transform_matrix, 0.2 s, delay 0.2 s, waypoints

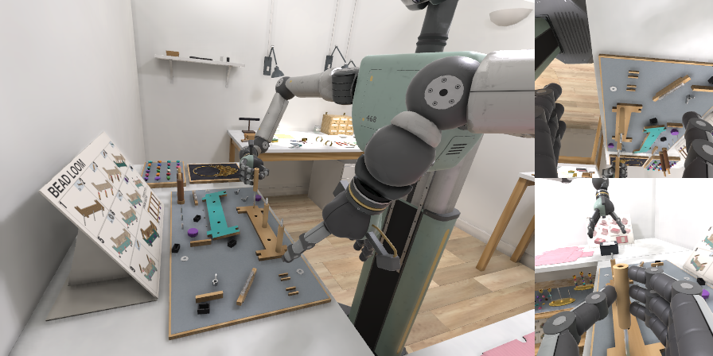R 379 -272 138, 27 96 -2, 96 -27 0, 12, tips 0 -16 146, 23 13 146, 0 13 147, -23 12 147. L 429 174 169, -5 -41 -91, 99 -12 0, 126, tips 0 76 145, 23 -74 147, 0 -74 147, -23 -74 147. Camera 720 466 456, -43 -82 -37, -90 43 9
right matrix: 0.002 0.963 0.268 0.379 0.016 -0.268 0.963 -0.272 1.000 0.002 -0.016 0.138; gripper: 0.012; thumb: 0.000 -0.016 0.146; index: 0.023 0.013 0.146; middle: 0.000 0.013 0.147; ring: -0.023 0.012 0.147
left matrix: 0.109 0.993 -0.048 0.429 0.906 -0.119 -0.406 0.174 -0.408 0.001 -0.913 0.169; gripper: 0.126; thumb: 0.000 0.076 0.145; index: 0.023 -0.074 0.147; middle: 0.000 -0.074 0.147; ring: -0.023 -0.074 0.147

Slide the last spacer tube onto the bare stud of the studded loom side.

right matrix: -0.002 0.963 0.269 0.379 0.001 -0.269 0.963 -0.272 1.000 0.002 -0.001 0.116; gripper: 0.000; thumb: 0.000 -0.010 0.143; index: 0.023 0.009 0.145; middle: 0.000 0.011 0.146; ring: -0.023 0.008 0.146
left matrix: 0.109 0.993 -0.048 0.429 0.906 -0.119 -0.406 0.174 -0.409 0.001 -0.913 0.169
